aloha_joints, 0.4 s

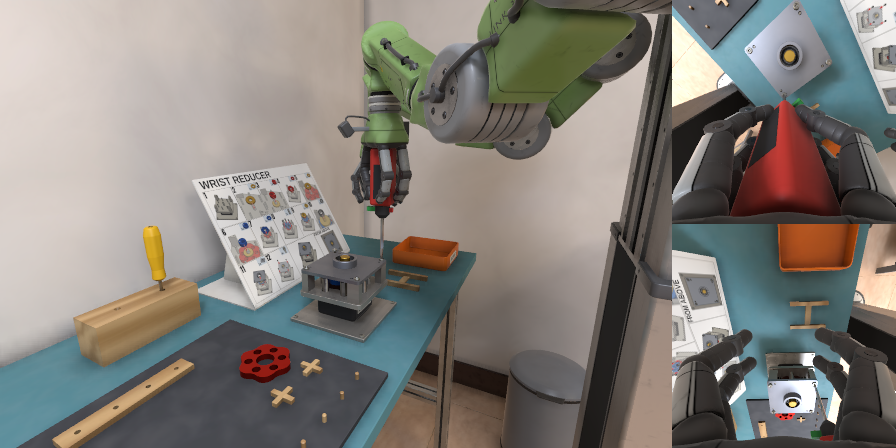R joints 1 -39 67 88 111 158 -69, 375 -202 194, 0 1 -100, -100 1 0, 69, tips 18 -43 147, 18 43 147, -18 43 147, -18 -43 147. L joints -48 -38 85 68 114 155 -58, 304 -50 231, 0 0 -100, 77 -63 0, 21, tips 20 19 145, 18 -18 145, -18 -15 145, -18 17 146. Torso joints 826. Base. Camera 47 582 350, 48 -84 -25, -87 -50 -2
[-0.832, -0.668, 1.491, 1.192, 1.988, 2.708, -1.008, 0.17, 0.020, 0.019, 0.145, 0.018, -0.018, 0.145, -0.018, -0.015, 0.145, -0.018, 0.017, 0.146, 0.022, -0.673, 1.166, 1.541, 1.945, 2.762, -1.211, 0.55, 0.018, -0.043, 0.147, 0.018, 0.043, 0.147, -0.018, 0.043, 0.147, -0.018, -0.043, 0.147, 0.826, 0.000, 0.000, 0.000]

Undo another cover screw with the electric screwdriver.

[-0.829, -0.660, 1.449, 1.214, 2.008, 2.687, -0.991, 0.05, 0.019, -0.011, 0.129, 0.018, 0.026, 0.117, -0.018, 0.026, 0.117, -0.018, -0.026, 0.117, 0.022, -0.672, 1.173, 1.533, 1.942, 2.766, -1.215, 0.55, 0.018, -0.043, 0.147, 0.018, 0.043, 0.147, -0.018, 0.043, 0.147, -0.018, -0.043, 0.147, 0.825, 0.000, 0.000, 0.000]
